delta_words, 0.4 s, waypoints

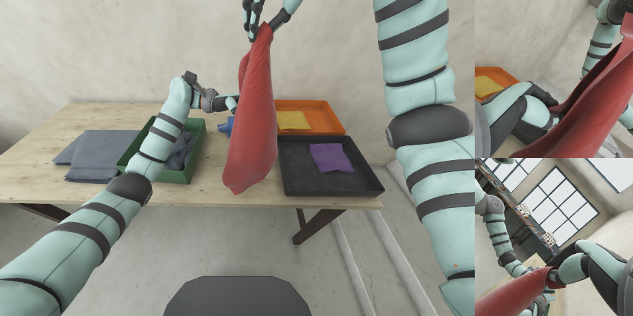R 30 66 308, -47 88 -7, -87 -47 -12, 0, tips 13 35 103, 18 44 105, 3 44 104. L 38 237 331, 58 17 -80, -81 0 -59, 0, tips 13 -33 103, 18 -44 104, 3 -46 105. Base. Head 0 40. Camera 1327, 0 76 64, 100 0 0

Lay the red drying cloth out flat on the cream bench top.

R right 9 cw 10 tipright 1t501508497i499495497m500498499 L left 24 up 21 away 2 tipaway 7 ccw 3 tipleft 6t501493498i500505498m500501500 B500500500
